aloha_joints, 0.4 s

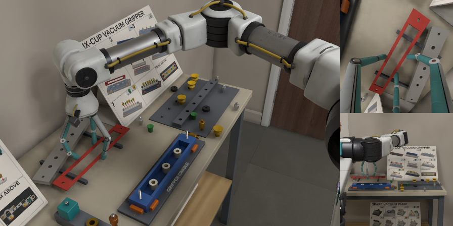R joints 102 29 -100 89 94 -82 60, 681 -110 29, 0 0 -100, 100 -1 0, 66, tips 0 -40 200, 34 20 200, -34 20 200. Torso joints 255. Base. Camera 149 383 659, 39 -71 -59, -88 -47 -2
[1.789, 0.502, -1.749, 1.545, 1.649, -1.437, 1.043, 0.38, 0.000, -0.040, 0.200, 0.034, 0.020, 0.200, -0.034, 0.020, 0.200, 0.255, 0.000, 0.000, 0.000]

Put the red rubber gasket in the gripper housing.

[1.877, 0.677, -1.752, 1.888, 1.677, -1.463, 1.204, 0.29, 0.000, -0.036, 0.200, 0.031, 0.017, 0.199, -0.031, 0.017, 0.199, 0.255, 0.000, 0.000, 0.000]
